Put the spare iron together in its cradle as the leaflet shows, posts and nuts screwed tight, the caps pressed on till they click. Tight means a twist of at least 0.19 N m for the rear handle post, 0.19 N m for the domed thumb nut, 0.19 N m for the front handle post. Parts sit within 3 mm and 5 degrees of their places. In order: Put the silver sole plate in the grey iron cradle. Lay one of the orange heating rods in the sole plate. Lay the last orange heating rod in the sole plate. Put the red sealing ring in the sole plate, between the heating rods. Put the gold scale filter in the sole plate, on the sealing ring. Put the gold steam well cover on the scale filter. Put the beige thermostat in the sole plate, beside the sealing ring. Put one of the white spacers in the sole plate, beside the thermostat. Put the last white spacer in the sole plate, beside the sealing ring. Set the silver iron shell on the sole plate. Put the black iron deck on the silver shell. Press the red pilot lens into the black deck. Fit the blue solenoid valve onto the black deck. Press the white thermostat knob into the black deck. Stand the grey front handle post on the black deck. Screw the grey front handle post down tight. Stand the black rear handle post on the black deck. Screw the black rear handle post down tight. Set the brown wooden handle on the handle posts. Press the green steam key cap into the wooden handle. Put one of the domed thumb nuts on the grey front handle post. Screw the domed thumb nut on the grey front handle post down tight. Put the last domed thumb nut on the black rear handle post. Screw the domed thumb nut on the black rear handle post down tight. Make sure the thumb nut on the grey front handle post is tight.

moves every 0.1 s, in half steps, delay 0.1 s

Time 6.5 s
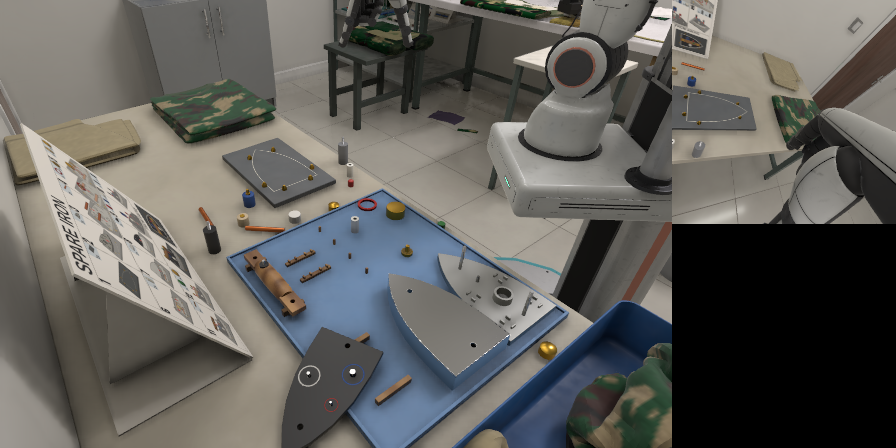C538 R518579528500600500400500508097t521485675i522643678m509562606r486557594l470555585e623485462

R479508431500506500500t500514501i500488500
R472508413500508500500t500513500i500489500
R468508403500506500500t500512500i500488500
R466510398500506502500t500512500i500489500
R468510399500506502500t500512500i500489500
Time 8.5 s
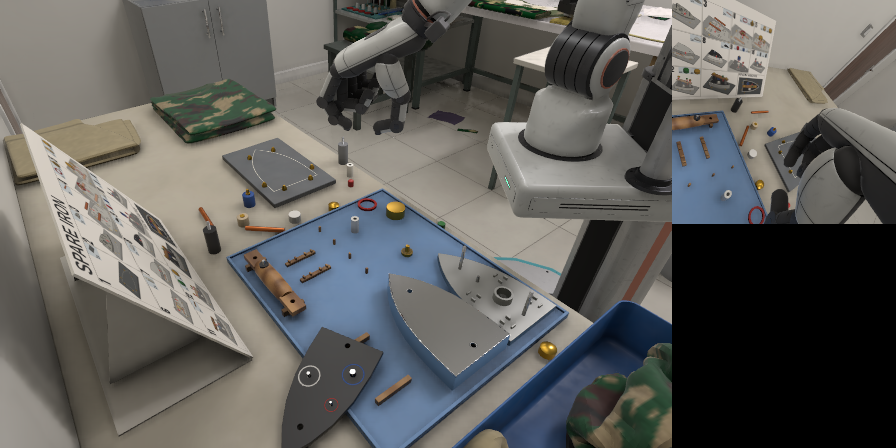C538 R509591422499600500406499534019t524537654i524595657m509562605r486557594l469556585e620485470

R567512421498506496500
R573512425498506496500
R575512429498506496500
R577512429496506496500
R577512431498506496500
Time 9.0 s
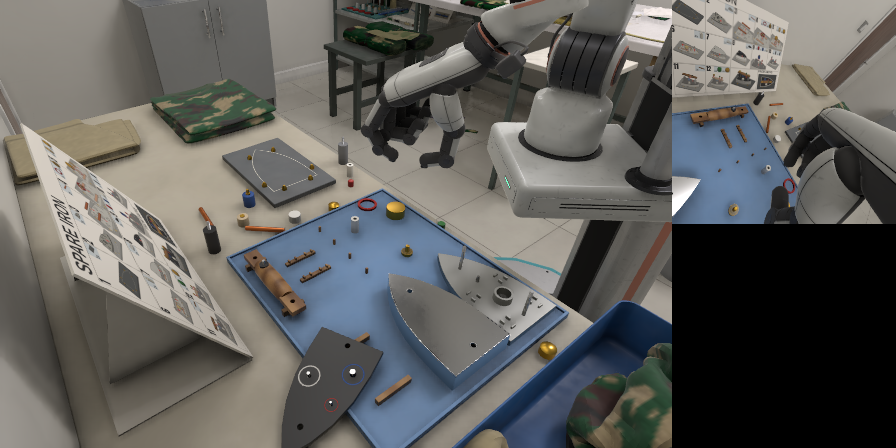C538 R528594400498600501408498540018t524539654i524595657m509562605r486557594l469556585e616485466

R579512431498508496500
R577520433498508494500
R577526433498506494500
R573540437498506494500
R569556443498506496500
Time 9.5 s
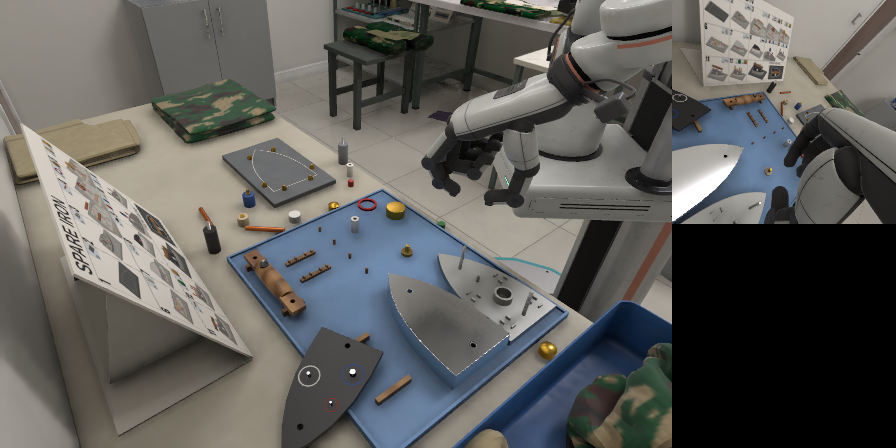C538 R549600380498600500411498546018t524539654i524595657m509562605r486557594l469556585e613486453

R556572454498506496500
R537582472498506496500
R521578485498506496500
R508560494498504496500
R502536500
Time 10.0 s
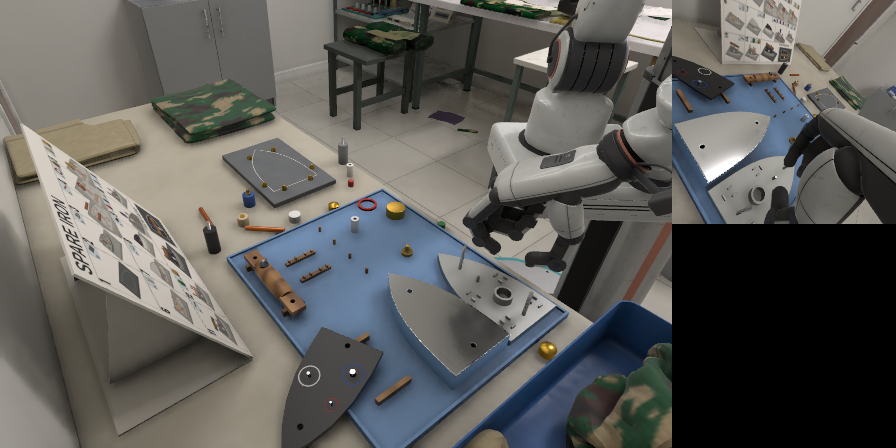C538 R561619371499600501414499551018t524539654i524595657m509562605r486557594l469556585e610491436

R500514504
hold
hold
hold
hold
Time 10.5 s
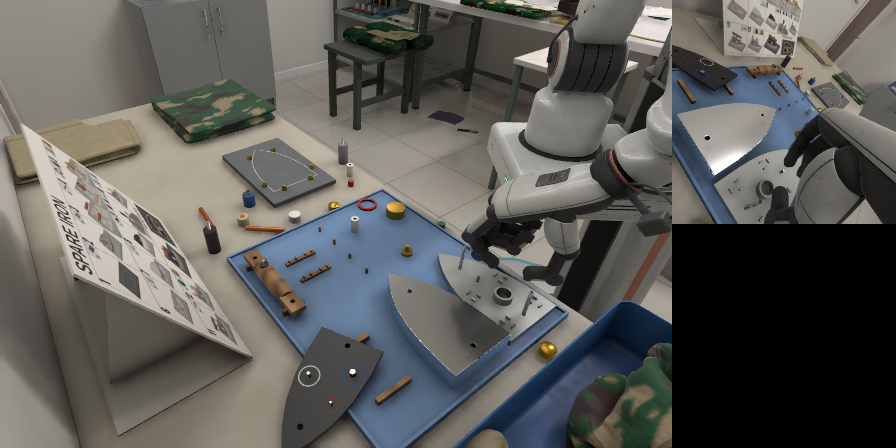C538 R561623371500600500414500551018t524539654i524595657m509562605r486557594l469556585e610492435

hold
R500498504
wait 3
R500502502
R500506502
R500508502
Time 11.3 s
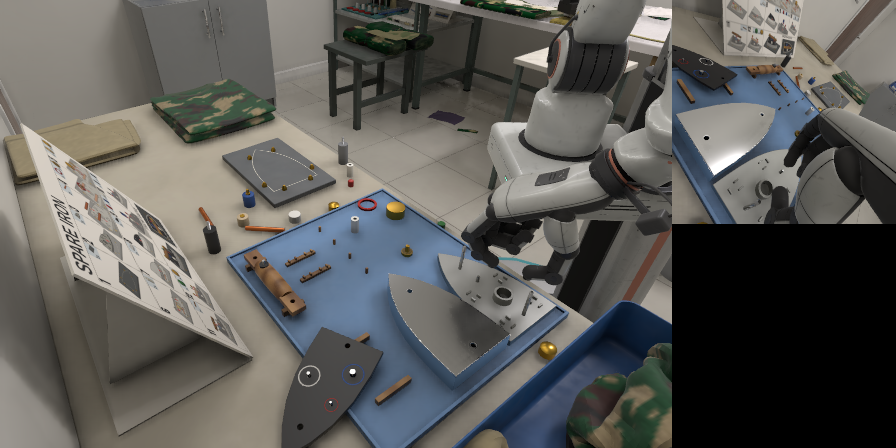C538 R561623371500600500414500551018t524539654i524595657m509562605r486557594l469556585e610492435

R500510502
R500510502
R500510502
R500508502
R500510502
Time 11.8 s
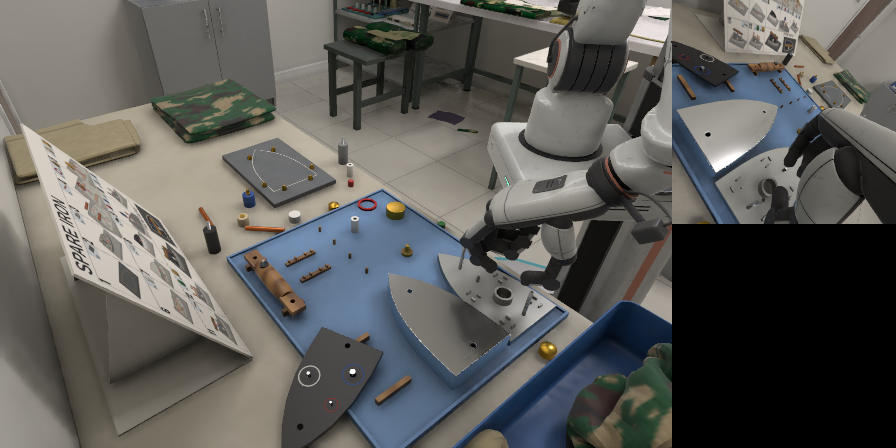C538 R561626371500600500414500551018t524539654i524595657m509562605r486557594l469556585e609492433

R502510502
R502510502
R500508502
R500510502
R500510502
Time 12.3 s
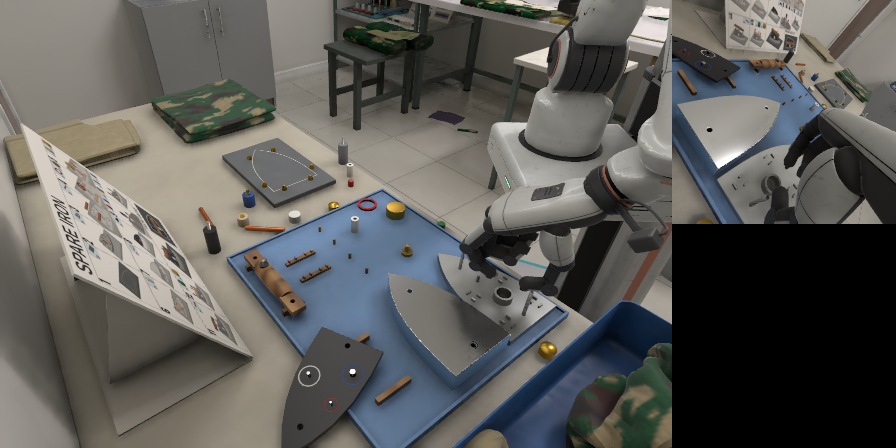C538 R561629371500600500414500551018t524539654i524595657m509562605r486557594l469556585e609493431

R500510502
R500510502
R500510502
R500510502
R500510502
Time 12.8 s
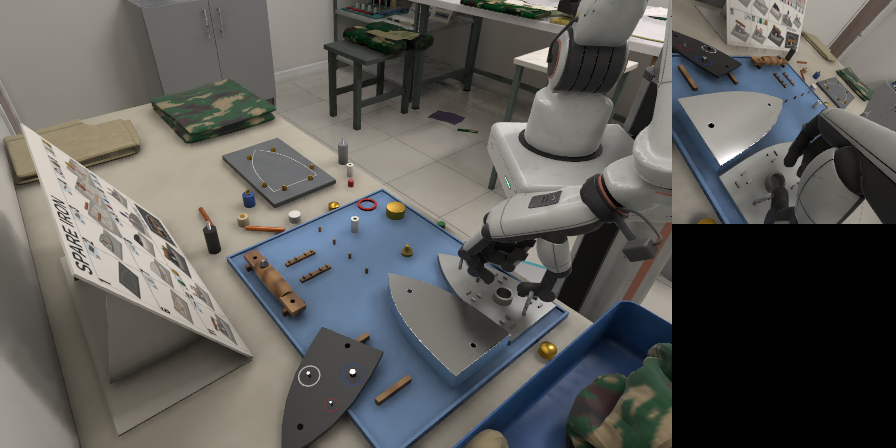C538 R561632371500600500414500551018t524539654i524595657m509562605r486557594l469556585e609494429

R500510502
R500510502
R500510502
R500508502
R500508500
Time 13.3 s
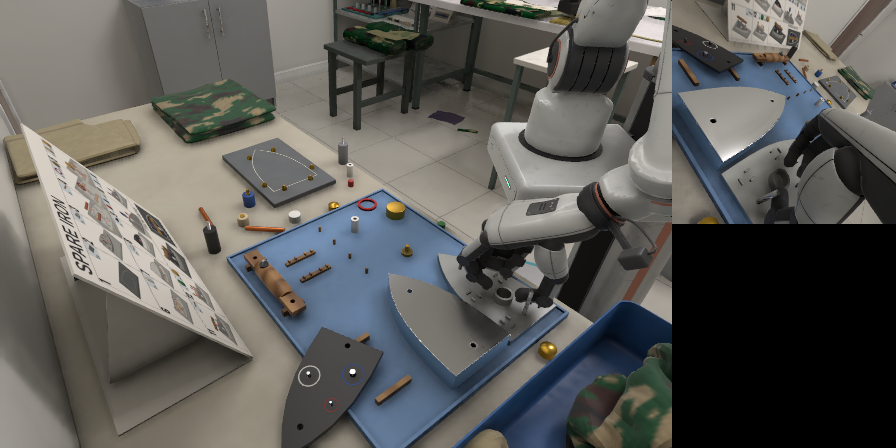C538 R561635371500600500414500551018t524539654i524595657m509562605r486557594l469556585e608495427

R500508500
R500506502
R500504502
R500504502
R500504502
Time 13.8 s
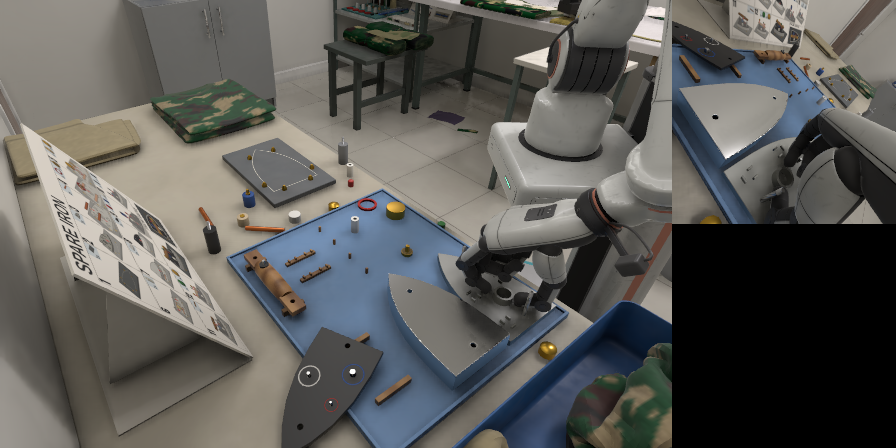C538 R561637371500600500414500551018t524539654i524594657m509562605r486557594l469556585e608496426

hold
R500498502
hold
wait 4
Rt500501500i500496500
Rt500503500i500495500
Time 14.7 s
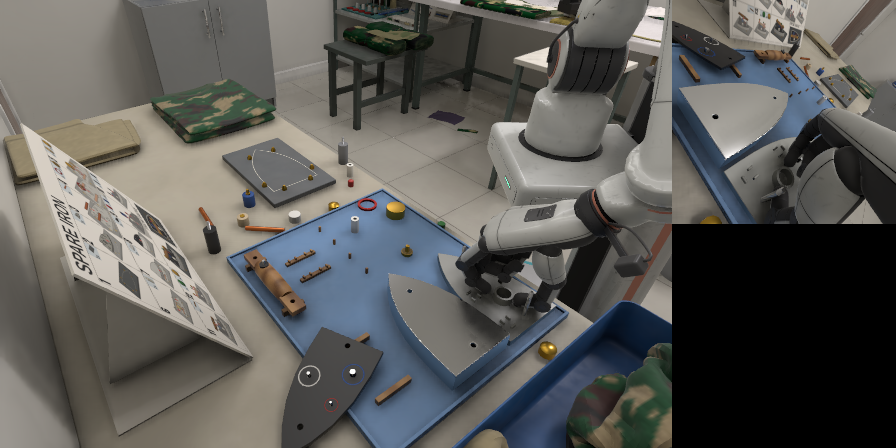C538 R561637371500600500414500551017t524539654i524594657m509562605r486557594l469556585e608496426

Ri501495500
Rt500503500i501495500
R500500502t500498500i501495500
Ri500495500
R500502502t500503499i500496498r500500499l501500499
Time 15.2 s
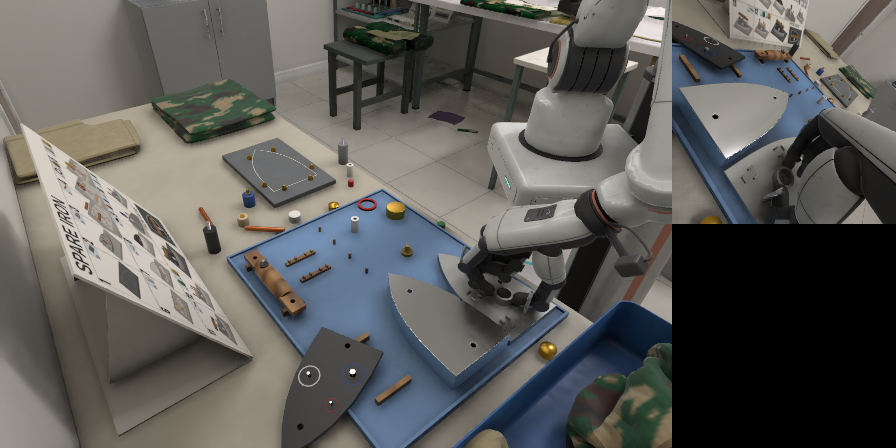C538 R561637371500600500414500551013t524540655i525588657m509561605r486557594l469556585e608496426

Rt501512496i501491495m500500496r500500496l501500496
Rt502518493i503485492m500500495
Rt502518493i503484492m500500495r500500496l501501496
Rt502518493i503483492m500500495r500500496l501501496
Rm500500496r500500496
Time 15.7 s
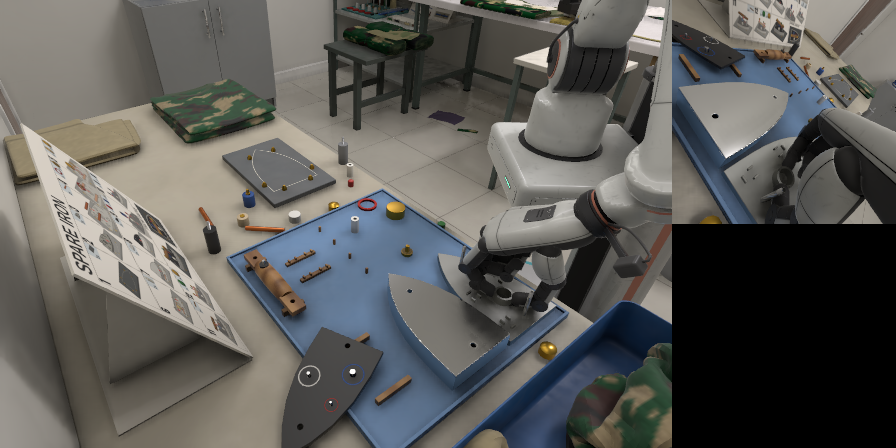C538 R561638371500600500414500551010t524543654i525586656m509561600r486557589l470556580e608496426

Rm500500496r500501496l500501497
Rm500500496r500501496l500501497
R500502502m500500496r500501496l500501497
Rm500500496r500501496l500501497
hold
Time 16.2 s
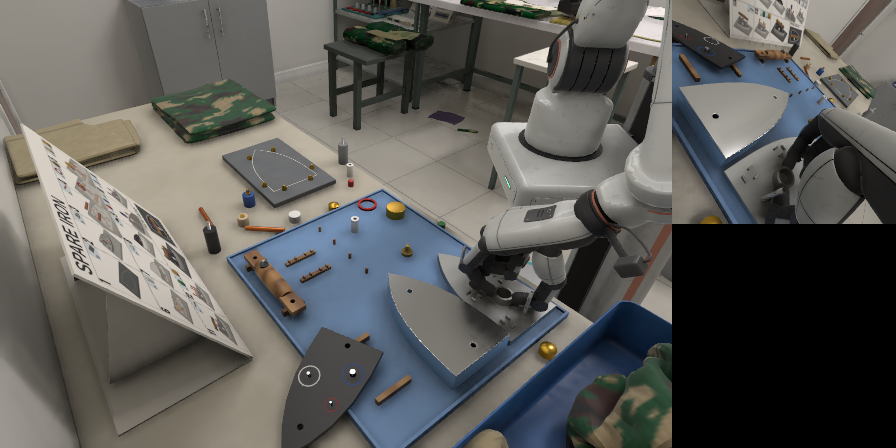C538 R561638371500600500414500551010t524543654i525586656m509562593r486558583l469558575e608496425

R500500502m500502498r499502498l500501498
hold
hold
R500494502496500498500m500501499r500502499
R498488504490502494500
R498478506486502489500
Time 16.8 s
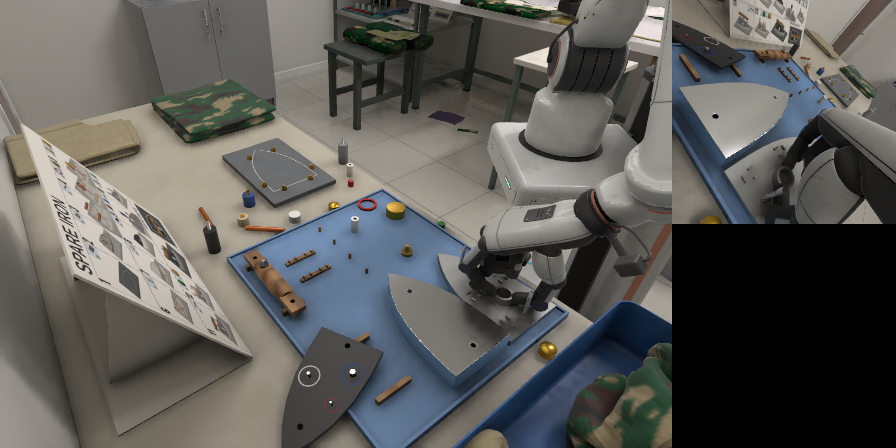C538 R561637371501600498414502551011t524543654i525586656m509564589r486560580l469559573e608495428

R496470508483500487500
R491464512477500483500
R491460514475500481500
R489454518473500481500
R487454519471500479500
